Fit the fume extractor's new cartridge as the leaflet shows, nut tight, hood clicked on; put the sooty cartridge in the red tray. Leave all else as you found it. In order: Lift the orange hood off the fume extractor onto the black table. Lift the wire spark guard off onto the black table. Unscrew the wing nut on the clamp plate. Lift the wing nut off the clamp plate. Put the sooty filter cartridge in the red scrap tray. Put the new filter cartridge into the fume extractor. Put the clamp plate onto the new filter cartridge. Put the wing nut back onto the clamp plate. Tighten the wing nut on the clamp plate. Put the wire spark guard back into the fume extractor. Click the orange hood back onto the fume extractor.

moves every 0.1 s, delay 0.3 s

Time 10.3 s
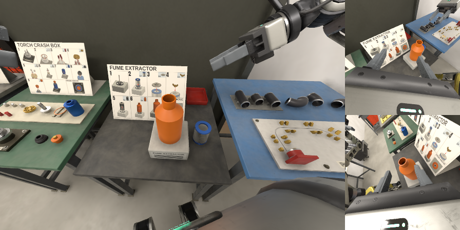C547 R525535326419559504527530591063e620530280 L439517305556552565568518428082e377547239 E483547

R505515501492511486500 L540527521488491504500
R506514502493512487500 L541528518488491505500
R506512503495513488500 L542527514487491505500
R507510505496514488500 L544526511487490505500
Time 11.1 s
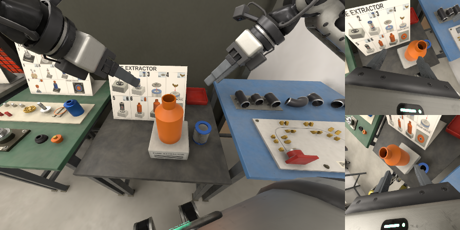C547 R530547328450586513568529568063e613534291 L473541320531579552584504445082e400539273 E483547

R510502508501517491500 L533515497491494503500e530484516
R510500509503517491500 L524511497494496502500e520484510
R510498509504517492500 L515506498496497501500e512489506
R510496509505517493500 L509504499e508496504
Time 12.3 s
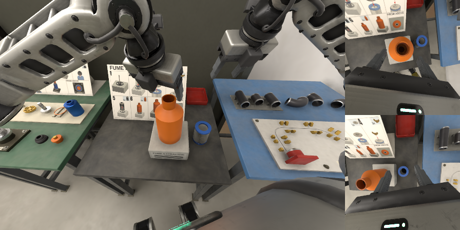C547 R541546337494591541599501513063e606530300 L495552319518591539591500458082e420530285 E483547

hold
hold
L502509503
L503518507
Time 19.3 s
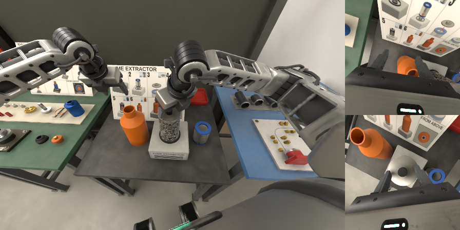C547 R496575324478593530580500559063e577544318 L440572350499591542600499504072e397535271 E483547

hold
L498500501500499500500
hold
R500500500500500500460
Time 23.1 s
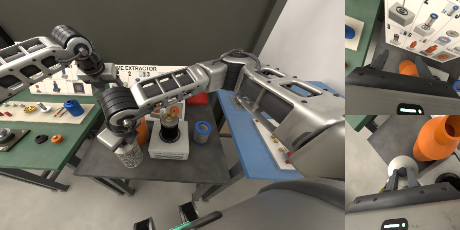C547 R456592302467593519548499588023e539537322 L437572353497591542600500507072e398533272 E483547

hold
hold
R501501500500500500527
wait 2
R500501500
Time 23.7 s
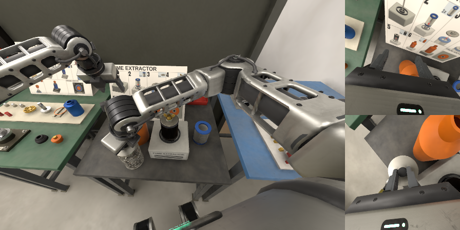C547 R456594302467592519548500588023e540538322 L437572353497591542600500507072e397533272 E483547

hold
hold
hold
hold
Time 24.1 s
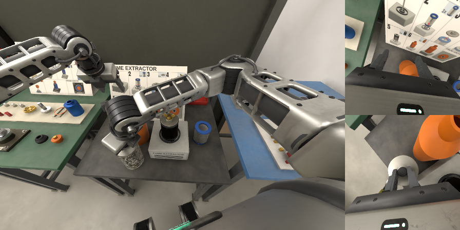C547 R456594302467592519548500587050e540538322 L437572353497591542600500507072e397533272 E483547

R500494500
R500483500e499486501
R502468501500501500500
R505457502500502500500
R514455506500504500500 L503499499500502500500
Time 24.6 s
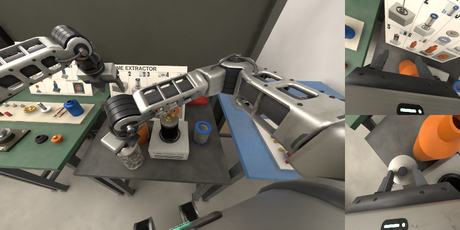C547 R456589302467592519549499587050e540536322 L437571353497591542600500507072e397533272 E483547

R526459511500508500500 L507499497499504501500
R537469516500511500511 L512500494498508502500
R545481519500514500500 L517500492498512503500
R550492521500516500500 L520499491497515503484
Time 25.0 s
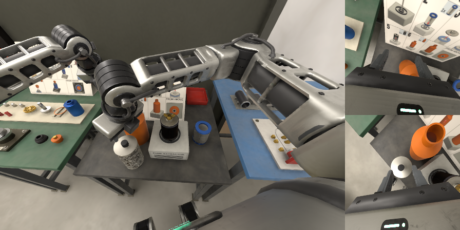C547 R462573304468592521554499584050e546526323 L438571353498591542600500504072e398533272 E483547

R552498522501517500500 L523499490496517503500
R552500522501517500500 L525499489496518504500
R552500521501517500500e549498486 L525499488496519504500
R552500521500517500500 L524499488496519504500
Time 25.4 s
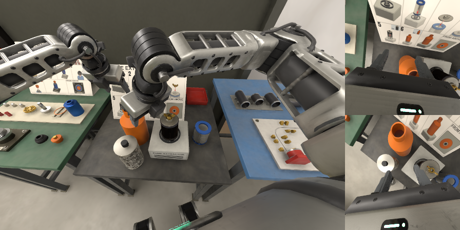C547 R483568313473592528571500570061e565524322 L446571349502593538599504483056e399532273 E483547

R552500521500517500500 L523499488496519504500
R552501521500517500500 L523499489496518504500
R552501521501517500500 L523500489496518504500
R552500521501517500500 L522500489496518504500
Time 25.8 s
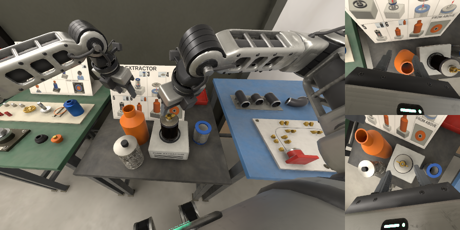C547 R507568323481592535588500547061e587524314 L458570343506595530588509453056e403531276 E483547

R552500521501516499500 L522499489496519503500
R552500521501516499500 L522499489496519503500
R553500521501517500500 L521499489496518504500
R553501521500517500500 L522499489496518504500
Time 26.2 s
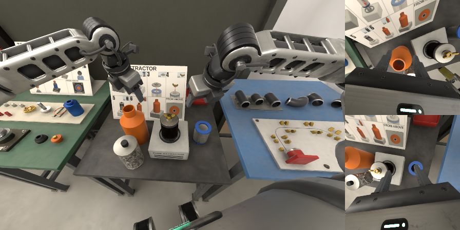C547 R527568331489591539596500527061e604527302 L466570339508597524574510433056e408530279 E483547

R552503521500516500500 L522499489496519504500
R546511518501515500500 L522499489496519504500
R538523515501512500500 L522499489496518504500
R527529510501508500500 L522499489496518504500
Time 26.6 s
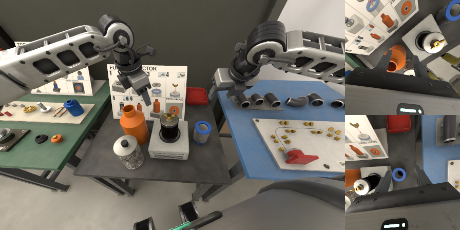C547 R549568340499591541600500504061e615529288 L475570335508598516552509415056e414528283 E483547

R515528506500504500500 L522499489496519504500
R505521502500502500500 L523499488496519504500
R501514500 L523499488496518504500
R500508499 L521499489496516503500
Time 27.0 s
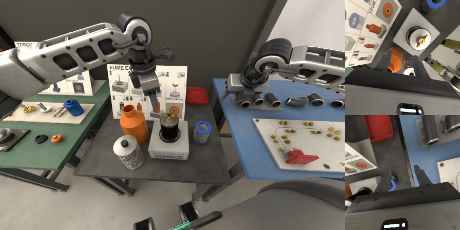C547 R561579345504591542600500491061e619530281 L485569330505600508526506404056e423527286 E483547

R500503500 L518499491497514503500
L514499493497511502500
L510499495498507501500
L506500497499504501500
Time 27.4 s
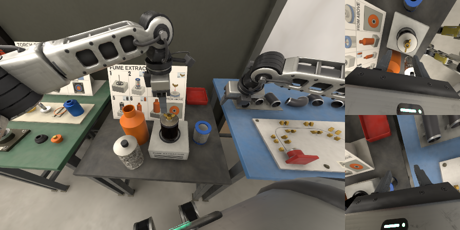C547 R562583345504591542599500490061e619531281 L494569325501600502502502400056e431525288 E483547

hold
hold
hold
L500508500500499500484
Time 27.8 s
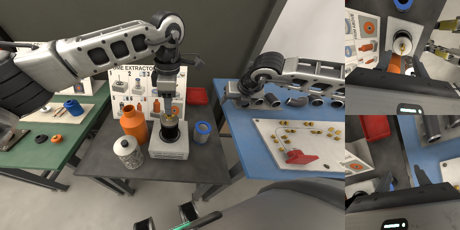C547 R562583345504591542599500490061e619531281 L497569324500600500495500400056e435525289 E483547

L500517500500497500500
L500523500500496500500
L501522500500496499500
L500518500500497500500
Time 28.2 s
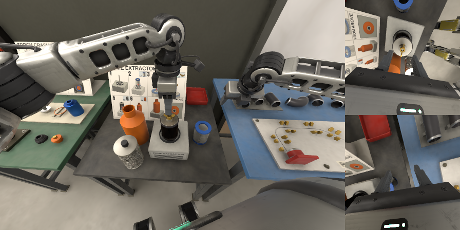C547 R562583345504591542599500490061e619531281 L497572324499600500497500400040e434527289 E483547

L500512500500498500500
L500508499
L500505499
L500503500
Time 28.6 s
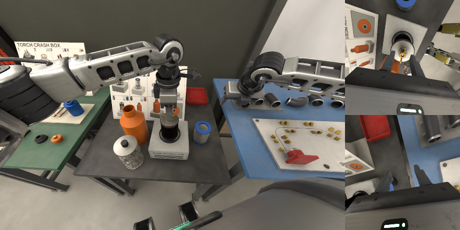C547 R562583345504591542599500490061e619531281 L497580324500600500501500400040e434531289 E483547

hold
hold
L500500500500500500460
hold
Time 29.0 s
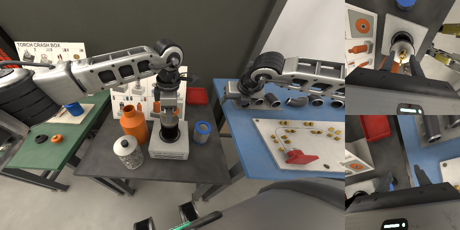C547 R562583345504591542599500490061e619531281 L497581324500600500501500400040e434531289 E483547

hold
hold
L500500500500496500500
L500500500500477500500
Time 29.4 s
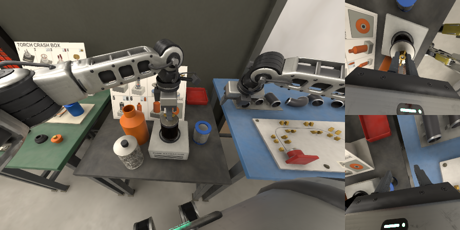C547 R562583345504591542599500490061e619531281 L497581324500600500501500400017e434531289 E483547

L500500500500457500500
L500500500500447500500
L500500500500444500500
L500500500500443500500
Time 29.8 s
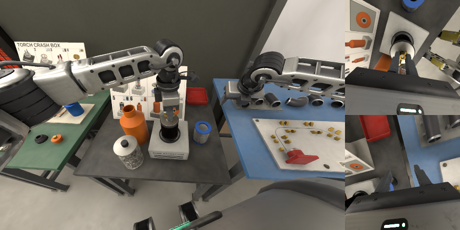C547 R562583345504591542599500490061e619531281 L497581324500600500533500405016e434532289 E483547

L500500500500447500500
L500500499500466500500
L500500499500487500524
hold
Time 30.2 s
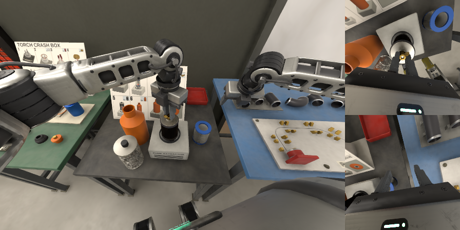C547 R562583345504591542599500490061e619531281 L497581324500600500590500457016e434532289 E483547

hold
hold
L500500501
hold
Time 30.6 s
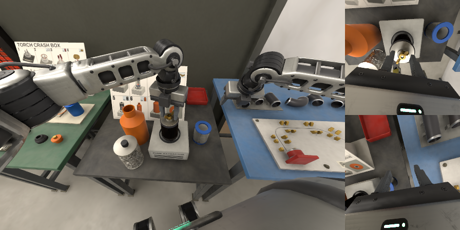C547 R562583345504591542599500490061e619531281 L497581323500600500595500467040e434532289 E483547

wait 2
L495495502500500500516
L490492505500501500500
L492494513500505500500
L498498520500510500500
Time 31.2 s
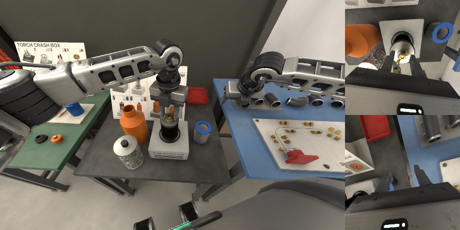C547 R562583345504591542599500490061e619531281 L496581324500600500594500467042e433531289 E483547

L498500522500512500500
L492500519501513500500
L486500511501513500500
L482499504501512500500
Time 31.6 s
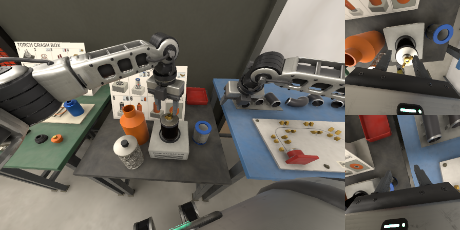C547 R562583345504591542599500490061e619531281 L494579331500600499590499456057e435530289 E483547

L482500496500512500500
L484500489500512501500
L490500483500512501500
L496500481500513500500
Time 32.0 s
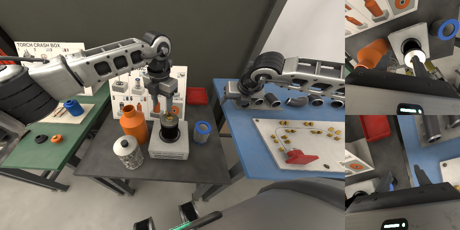C547 R562583345504591542599500490061e619531281 L488579333501600500580500440057e431530288 E483547

L505500484500513500500
L513500488499513500500
L520500493499513500500
L524500499499513500500
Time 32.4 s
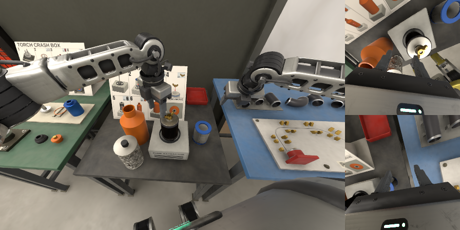C547 R562583345504591542599500490061e619531281 L486579326500600501566501425056e426530287 E483547

L525500507500513500500
L524500513500513500500
L519499518500512499500
L512499520500512499500
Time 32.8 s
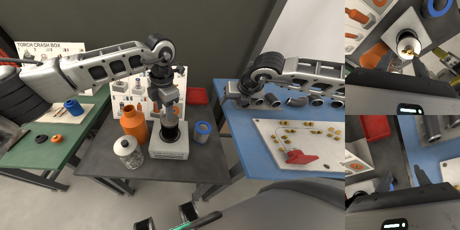C547 R562583345504591542599500490061e619531281 L495579327499600500551500414056e433530289 E483547

L501500519500512500500
L493500517500512500500
L486500512501512500500
L482500506501512500500
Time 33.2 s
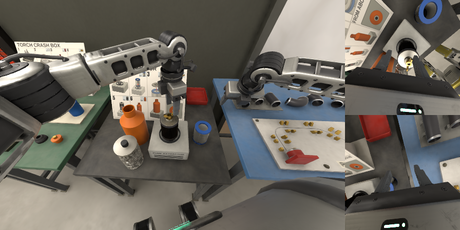C547 R562583345504591542599500490061e619531281 L499579334500600499536500407057e443529290 E483547

L481500498501513500500
L482500492500513500500
L488500486500513500500
L496500483500513500500
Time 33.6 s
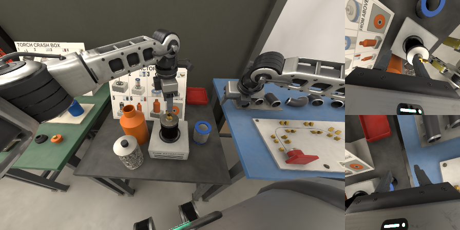C547 R562583345504591542599500490061e619531281 L493578336500600500519500402056e438529289 E483547

L506500482500512501500
L513500483499512501500
L521500487499513500500
L526500492499513500500
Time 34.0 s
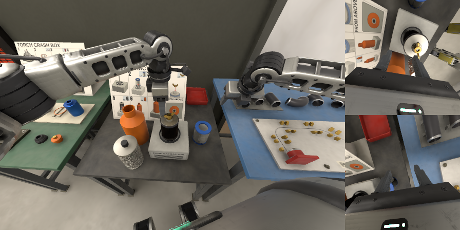C547 R562583345504591542599500490061e619531281 L491578330500600501500501400056e432529288 E483547

L527500499500513500500
L525500505500512499500
L518499512500512499500
L510499515500512500500
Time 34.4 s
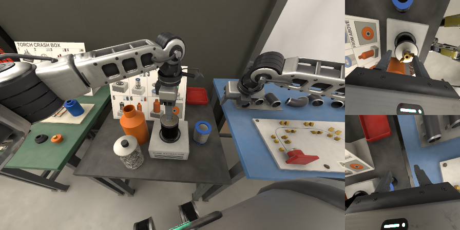C547 R562583345504591542599500490061e619531281 L501579327499600500481500402057e439529289 E483547

L501500517501512500500
L494500517501512500500
L487500514500513500500
L483500509500513500500
